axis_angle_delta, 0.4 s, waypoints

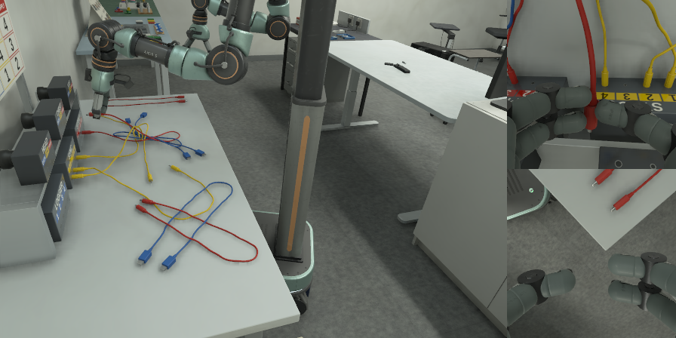R 350 -272 167, 9 1 -100, 96 -27 8, 24, tips 0 -21 130, 12 20 130, -12 20 131. L 496 312 151, 28 1 -96, -31 95 -8, 4, tips 0 11 130, 12 -8 130, -12 -11 131. Base. Camera -40 1199 580, 7 -84 -53, -99 -12 5

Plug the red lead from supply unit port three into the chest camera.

right position: 0.1 0.1 0.0; thumb: 0.0 0.0 0.0; index: 0.0 0.0 0.0; middle: 0.0 0.1 0.0
left position: 2.9 4.4 0.5; rotation: 0.19 0.03 0.98 6.0; gripper: 0.0; thumb: 0.0 -1.4 -1.0; index: 0.0 1.1 -0.6; middle: 0.0 1.4 -0.7
